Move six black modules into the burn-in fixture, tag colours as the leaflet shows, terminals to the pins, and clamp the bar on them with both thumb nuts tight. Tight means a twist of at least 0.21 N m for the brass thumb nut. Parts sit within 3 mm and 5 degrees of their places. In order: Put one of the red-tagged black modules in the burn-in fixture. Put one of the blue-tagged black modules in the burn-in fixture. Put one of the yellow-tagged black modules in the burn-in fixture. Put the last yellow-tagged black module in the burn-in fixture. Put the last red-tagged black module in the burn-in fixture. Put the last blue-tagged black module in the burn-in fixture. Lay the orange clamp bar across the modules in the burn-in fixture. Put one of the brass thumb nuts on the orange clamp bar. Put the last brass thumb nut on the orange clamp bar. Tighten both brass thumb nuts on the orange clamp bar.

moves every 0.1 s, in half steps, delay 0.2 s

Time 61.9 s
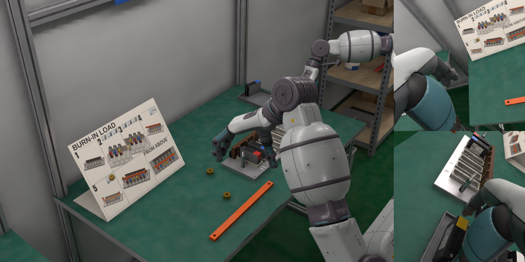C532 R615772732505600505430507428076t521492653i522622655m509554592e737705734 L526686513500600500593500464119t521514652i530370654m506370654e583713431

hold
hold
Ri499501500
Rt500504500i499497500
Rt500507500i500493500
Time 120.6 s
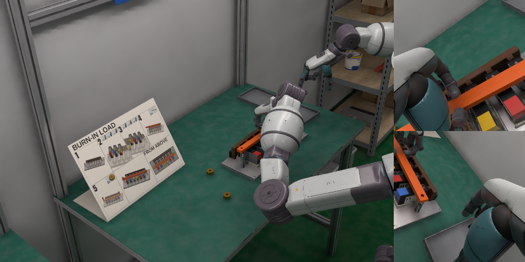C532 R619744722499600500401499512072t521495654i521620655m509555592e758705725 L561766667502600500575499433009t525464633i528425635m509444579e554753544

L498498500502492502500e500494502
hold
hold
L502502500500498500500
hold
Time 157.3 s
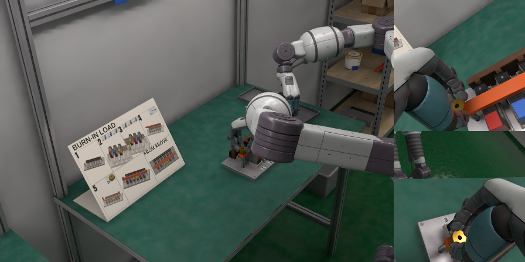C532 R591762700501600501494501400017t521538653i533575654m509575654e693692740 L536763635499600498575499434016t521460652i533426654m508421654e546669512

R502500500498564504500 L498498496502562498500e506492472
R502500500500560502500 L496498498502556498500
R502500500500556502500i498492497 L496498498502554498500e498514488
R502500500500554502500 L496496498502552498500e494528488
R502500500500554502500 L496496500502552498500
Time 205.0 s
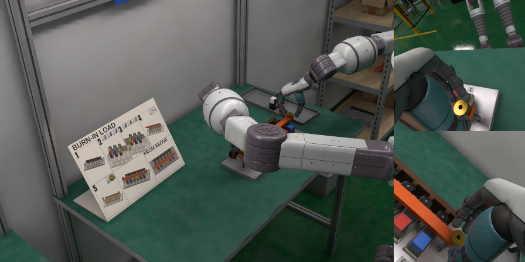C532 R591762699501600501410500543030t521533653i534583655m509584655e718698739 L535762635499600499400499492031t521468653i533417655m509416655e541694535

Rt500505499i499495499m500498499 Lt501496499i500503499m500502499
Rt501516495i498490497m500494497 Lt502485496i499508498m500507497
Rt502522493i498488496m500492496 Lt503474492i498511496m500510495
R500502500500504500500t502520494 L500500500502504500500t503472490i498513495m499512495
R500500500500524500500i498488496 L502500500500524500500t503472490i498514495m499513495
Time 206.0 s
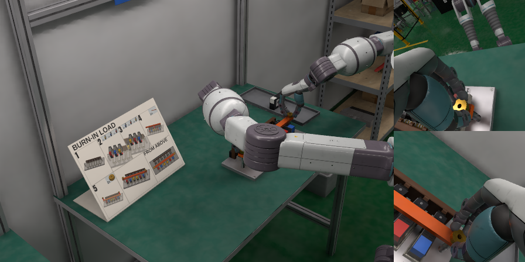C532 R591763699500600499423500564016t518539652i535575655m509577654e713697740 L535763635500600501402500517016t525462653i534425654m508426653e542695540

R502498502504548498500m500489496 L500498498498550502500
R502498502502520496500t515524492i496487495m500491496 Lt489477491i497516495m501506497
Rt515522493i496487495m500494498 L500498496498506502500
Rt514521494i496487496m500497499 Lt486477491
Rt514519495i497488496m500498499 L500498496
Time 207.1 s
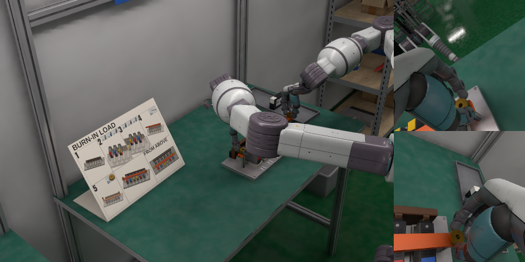C532 R591763700500600500468500595016t514539652i535577655m508573653e693692740 L535763636500600500424500565015t533461653i534422655m507428653e545694552

Rt502497500i500502500m500503500 Lt499502500i500497500m500498500
Rt503494500i499508499m500508500 Lt496506500i500494500m501492500
Rt506489500i499509499m500513500 Lt492511500i499491500m502486500
Rt505489501i499510500m500513501 Lt492511501i499491500m502486501
Rt503494501m500508501 Lt494506500i500495500m501492501
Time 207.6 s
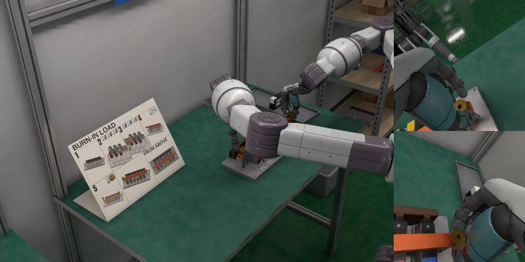C532 R591763699501600500468500595027t516534652i535583655m508580653e692691740 L535763635500600500425500566027t530466653i534417655m507420653e545694552

hold
Rt501500500 Lt498501500
hold
R500498500 L500498500
R506480502 L500480492t499500500
R516458504 L498458482e498470482
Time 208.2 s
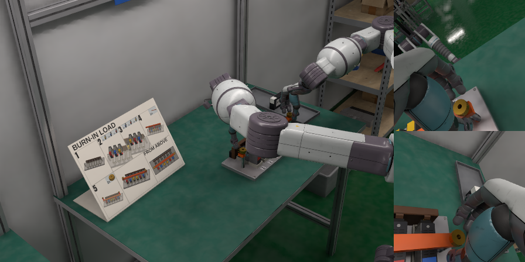C532 R591763699501600500467500595044t521526653i534590655m508591654e692691740 L535763635500600500425500566044t522475653i534410655m509409654e545694552

R538440508 L496438462e500430464
R558430512m501500500 L494430444
R572432514 L494432430
R570440514 L494442426e504426432
R558454514 L492454436e508428444
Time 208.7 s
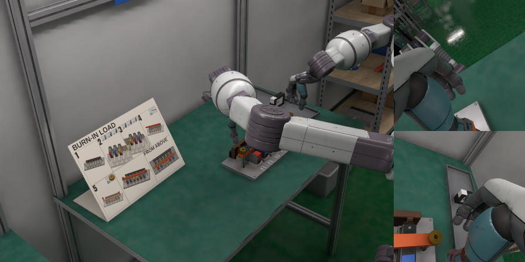C532 R600750702500600500467500595045t521526653i534591655m509591654e702690740 L534750626499600500425499566044t521475653i534410655m509409654e544683544

R546466512 L494462452e504460460
R526482508 L498482474
R508492504
hold
hold
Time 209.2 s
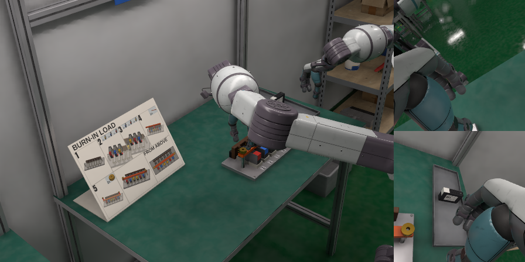C532 R612740705500600500467500595044t521526653i534591655m509590654e719694738 L533740613499600500425499566044t521475653i534410655m509409654e545671531

hold
hold
hold
hold
hold
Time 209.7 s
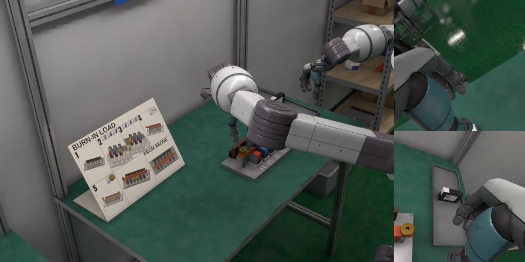C532 R612740705501600500467500595044t521526653i534591655m509590654e719694738 L533740614500600500425500566044t521475653i534410655m509409654e545672531

hold
hold
hold
hold
hold
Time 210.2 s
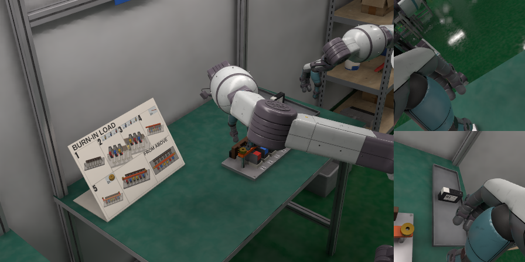C532 R612740705501600500467500595044t521526653i534591655m509590654e719694738 L533740614500600500425500566044t521475653i534410655m509409654e545672531

hold
hold
hold
hold
hold
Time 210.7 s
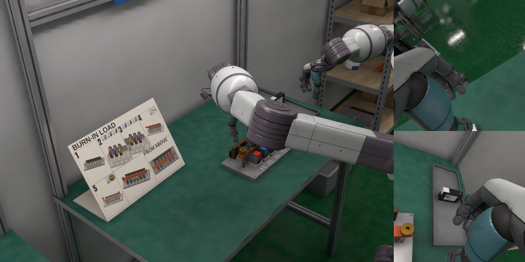C532 R612740705501600500467500595044t521526653i534591655m509590654e719694738 L533740614500600500425500566044t521475653i534410655m509409654e545672531

done
